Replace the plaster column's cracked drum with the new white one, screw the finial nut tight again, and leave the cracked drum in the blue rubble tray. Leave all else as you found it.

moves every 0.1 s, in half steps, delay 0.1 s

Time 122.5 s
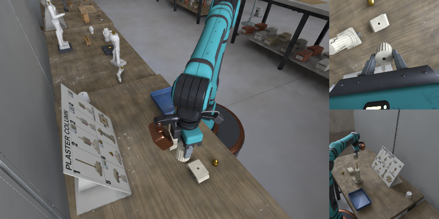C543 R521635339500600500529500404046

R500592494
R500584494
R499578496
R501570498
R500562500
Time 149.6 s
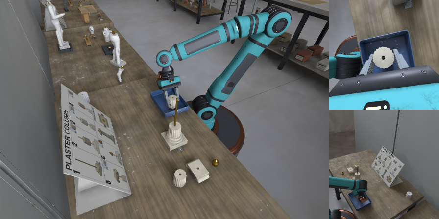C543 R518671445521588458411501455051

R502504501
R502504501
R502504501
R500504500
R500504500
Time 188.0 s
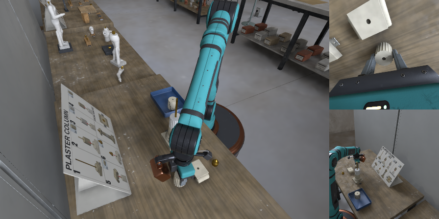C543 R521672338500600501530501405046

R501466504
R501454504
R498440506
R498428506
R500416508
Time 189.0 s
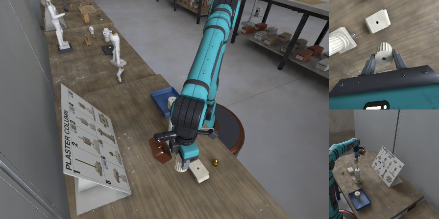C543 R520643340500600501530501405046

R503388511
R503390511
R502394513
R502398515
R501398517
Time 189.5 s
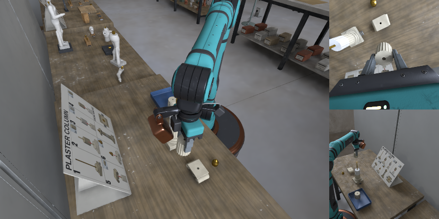C543 R521621342500600500530500405046

R500398519
R497406529
R496420541
R494442559
R494460573
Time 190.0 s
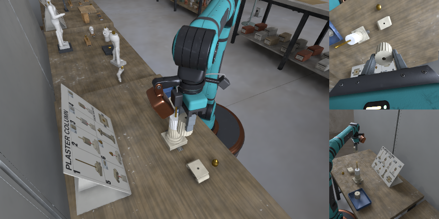C543 R520603348500600500530500405046

R493476588
R492486598
R492490605
R491494608
R492494606
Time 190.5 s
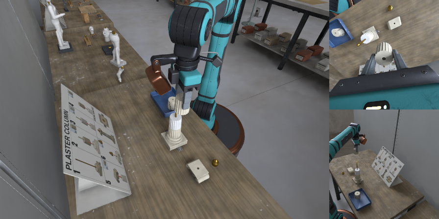C543 R519600368500600500530500405046

R493496603
R495498591
R497502577
R499506558
R499510542
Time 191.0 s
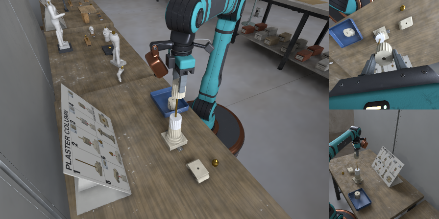C543 R517600386500600500530500405046

R500512525
R498516512
R500518506
R499520502
R501516503
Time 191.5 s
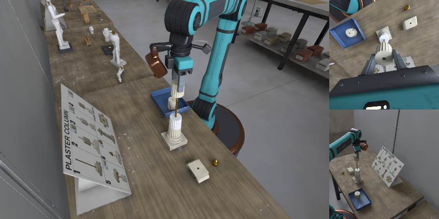C543 R517604389500600501530501405046

R502514501
R501510503
R501506503
hold
hold
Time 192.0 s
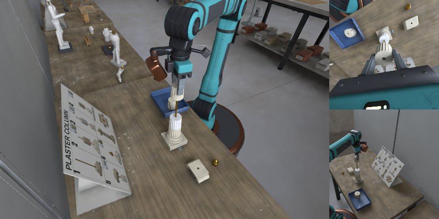C543 R517607389500600501530501405046

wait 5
R502498501
hold
hold
R503498503
R503500503
hold
R504502501
R504502501
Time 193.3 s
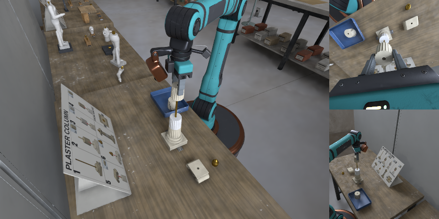C543 R517607389500600501530501405046

R504502501500502500500
R503502503
R501502503
R501502502
R499502502
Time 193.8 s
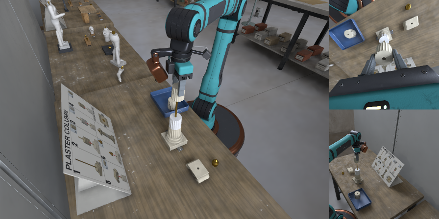C543 R518608389500600501529501404046

R499502502
R499502502
R501504502
R501504502
R501504502
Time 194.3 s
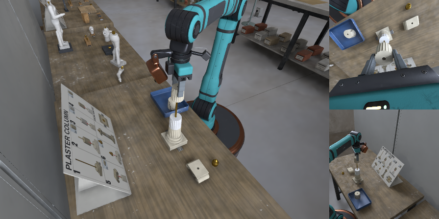C543 R517609389500600501529501404046

R502504501
R502506501
R502510501
R502512501
R499512502
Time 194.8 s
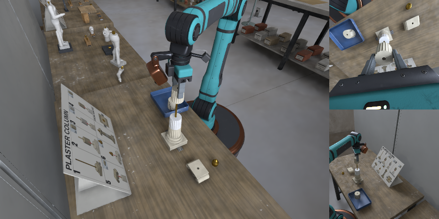C543 R517611389500600501529501404046

R499512502
R499512502
R501498502
hold
hold
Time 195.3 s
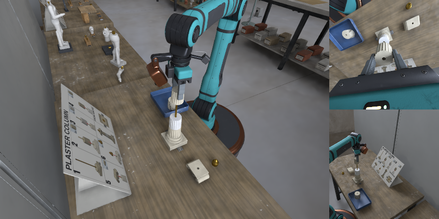C543 R517612389500600501529500404046

R501496502
hold
hold
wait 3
R502500501
hold
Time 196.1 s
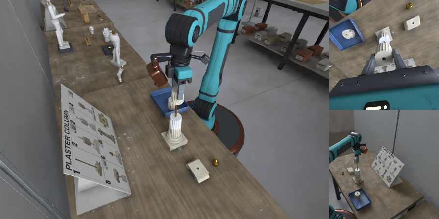C543 R517612389500600501529501404046

hold
R501500502
R501500502
R501502502
hold
hold
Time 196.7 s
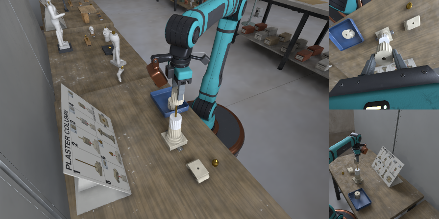C543 R517613389500600501529501404046

R501500502
R501502502
R501504502
R501506502
R501508502
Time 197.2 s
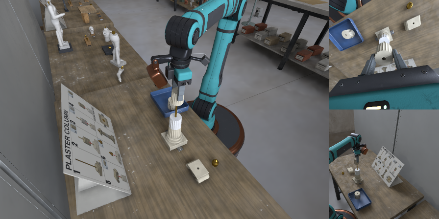C543 R517614389500600501529501404046

R502510501
R502512501
R502512501
R501512502
R501512502
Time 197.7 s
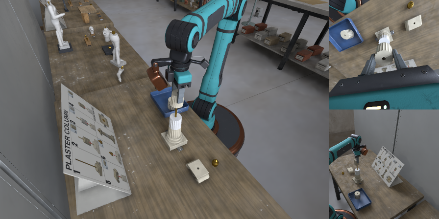C543 R517617389500600501529501404046

R501512502
R502512501
R502512501
R501512502
R501512502
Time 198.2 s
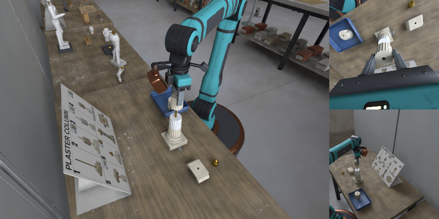C543 R517620389500600501529501404046

R501512502
R502512501
R502512501
R501512502
R501510502
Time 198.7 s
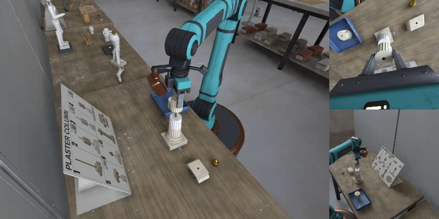C543 R517623389500600501529501404046

R501510504
R501510502
R501512502
R503512503
R503512503
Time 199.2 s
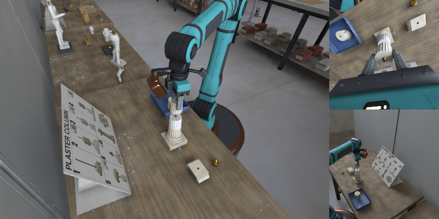C543 R517625389500600501529501404046

R503512503
R501512502
R501512502
R501512502
R501512502
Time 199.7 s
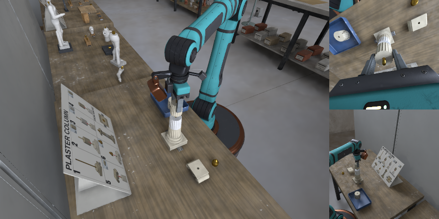C543 R517628389500600500529500404046

R501512502
R501512502
R501512502
R501510502
R501508502
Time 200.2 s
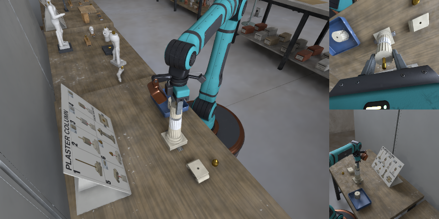C543 R517631389500600500529500404046

R501506502
R501504502
R501504502
R501504502
R501504502
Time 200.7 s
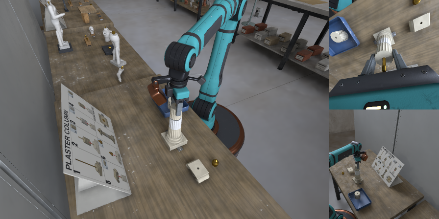C543 R517633389500600501529501404046

R501504502
R501504502
R503506503
R503506503
R501498502
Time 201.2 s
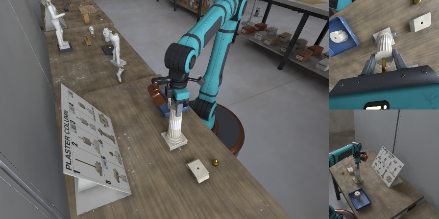C543 R517634389500600500529500404046

hold
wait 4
R501498502500500500522
hold
hold
R502498501
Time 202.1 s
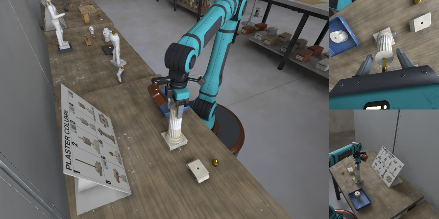C543 R517634389500600500529500404068

hold
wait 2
R501494502
R502488501
R502480501
R502470501
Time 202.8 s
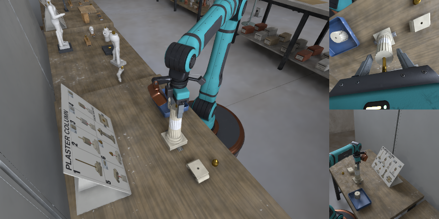C543 R517632389500600500529500404068

R501460502
R501450502
R501446502
R501444502
R502444501500498500500
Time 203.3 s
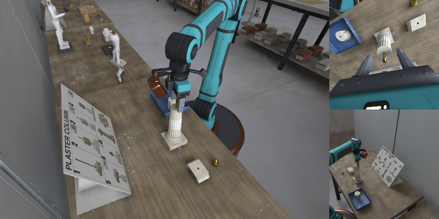C543 R518623389500600500529500404068

R503446497
R505454489500492500500
R508464481500486500500
R515476471500478500500
R522486461500472500500
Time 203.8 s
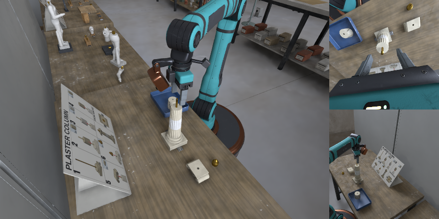C543 R519614386500600500536501407068

R528496455500466500500
R530502452500462500500
R532504449500460500500
R531504449498460499503
R534504448498460499500
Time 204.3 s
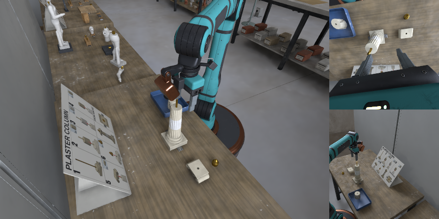C543 R524614376499600501559501419071

R532506449498460499500
R533506447500460500500
R531506447500460500500
R531506446499460499500
R530508446499460498500
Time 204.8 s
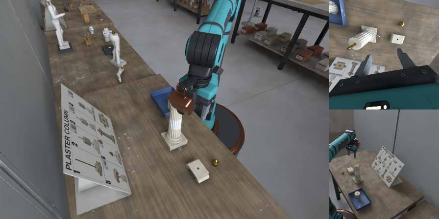C543 R531616364499600501580501440071

R530510447499460498500
R531514448500460500503
R526522453500458500500
R523530461498458501504
R516544471499460498500
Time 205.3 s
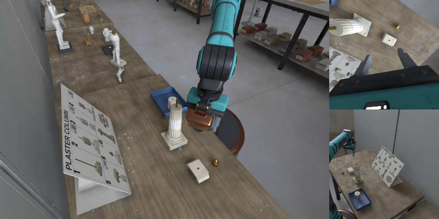C543 R537620353499600501594501466075

R513554483499460498500
R507564490499460498500
R504572493498460500500
R503574495498460500500
R504574496498460500503
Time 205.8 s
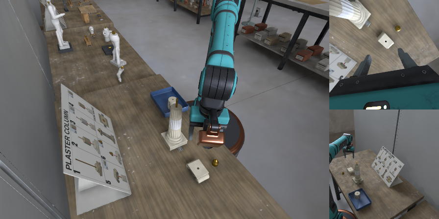C543 R538634350499600500600501495075

R504572494500460500500
R504572492500460500500
R503574492500460500500
R503574494500460500500
R505574497500462500500
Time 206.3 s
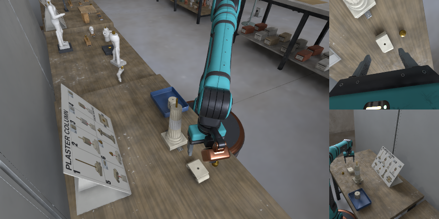C543 R539650348500600500597500524078

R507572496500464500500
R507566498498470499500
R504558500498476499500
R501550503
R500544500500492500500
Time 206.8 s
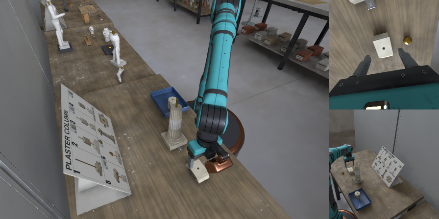C543 R540664348500600500590500544078

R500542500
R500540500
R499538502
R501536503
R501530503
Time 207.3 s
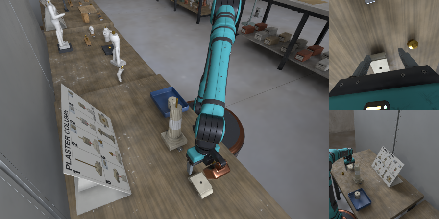C543 R540673347500600500589500545078

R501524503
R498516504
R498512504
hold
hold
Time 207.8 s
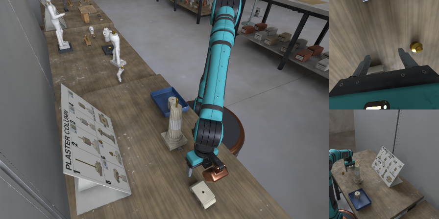C543 R540677347500600500589500545078

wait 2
R502494501
R502488501
R501478503
R499470502
R500462500
